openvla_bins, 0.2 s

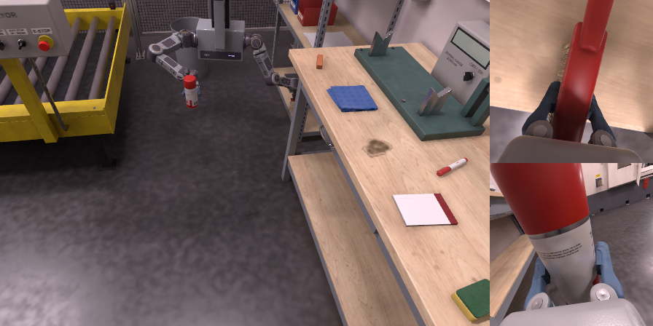R -290 -372 1758, 5 73 -68, -100 1 -6, 69. L 427 -468 2503, 31 61 73, 17 72 -67, 29. Base. Camera 1658, 4 -68 -73

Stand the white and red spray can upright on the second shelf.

128 128 128 128 128 128 221 145 133 137 128 127 128 80 128 128 128
